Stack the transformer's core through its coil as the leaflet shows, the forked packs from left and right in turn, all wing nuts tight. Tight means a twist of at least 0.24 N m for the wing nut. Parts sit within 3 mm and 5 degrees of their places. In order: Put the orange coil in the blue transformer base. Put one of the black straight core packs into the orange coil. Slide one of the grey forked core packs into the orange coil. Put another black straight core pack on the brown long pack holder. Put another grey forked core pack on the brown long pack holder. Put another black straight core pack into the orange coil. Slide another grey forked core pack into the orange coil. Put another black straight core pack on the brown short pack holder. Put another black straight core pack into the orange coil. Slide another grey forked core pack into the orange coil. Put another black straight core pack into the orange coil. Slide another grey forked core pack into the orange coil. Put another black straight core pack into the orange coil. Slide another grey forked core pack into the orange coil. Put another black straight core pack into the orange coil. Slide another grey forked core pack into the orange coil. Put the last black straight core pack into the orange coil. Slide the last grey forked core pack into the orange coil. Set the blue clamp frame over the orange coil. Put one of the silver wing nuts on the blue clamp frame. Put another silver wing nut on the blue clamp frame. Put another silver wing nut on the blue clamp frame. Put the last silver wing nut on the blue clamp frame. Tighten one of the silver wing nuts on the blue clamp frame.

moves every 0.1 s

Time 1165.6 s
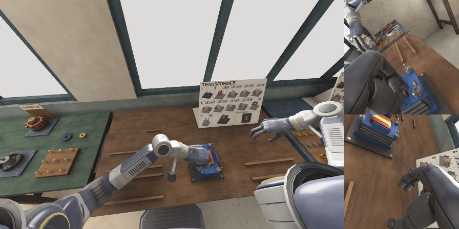C550 R613630325500600500403500526060t515509624i524584625m506585625r490541566l478539559e617595251 L535638294537592493407537500000t521456580i517452625m506456575r490460566l478461560e429630266

L500506499
L500506498
L500506498
L501504496
L502501495
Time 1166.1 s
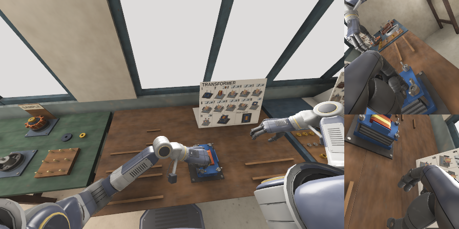C550 R613630325500600500403500526060t515509624i524584625m506585625r490541566l478539559e617595251 L536640293537592493407538500000t521456580i517452625m506456575r490460566l478461560e430631264

L502500494
L502501494
L501501493
L499500493
L499500493
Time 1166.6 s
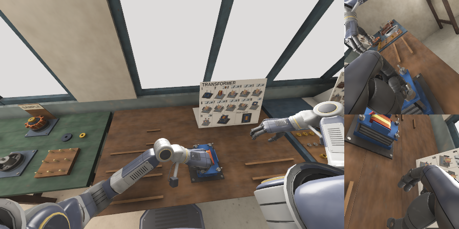C550 R613630325500600500403500526060t515509624i524584625m506585625r490541566l478539559e617595251 L537640291537592493407538500000t521456580i517451625m506456575r490460566l478461560e430631263

L499501492i500501500
L497501492
L496501492
L496501492
L496500493
